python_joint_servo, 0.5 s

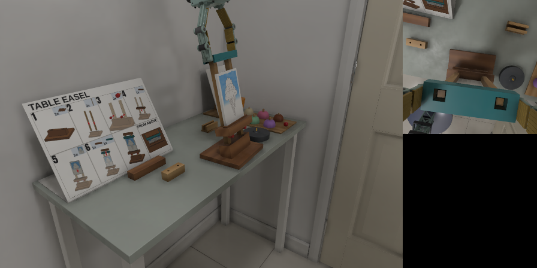R joints 18 43 73 -5 76 -21, 830 -287 354, -22 -2 -98, 8 -100 0, 149. Torso joints 173. Camera 254 526 486, 59 -71 -39, -78 -63 -2
arm.servo_j([0.311, 0.748, 1.270, -0.088, 1.329, -0.361])
arm.gripper.move(0.149)
torso.move(0.173)

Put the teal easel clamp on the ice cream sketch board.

arm.servo_j([0.313, 0.753, 1.305, -0.089, 1.287, -0.359])
arm.gripper.move(0.139)
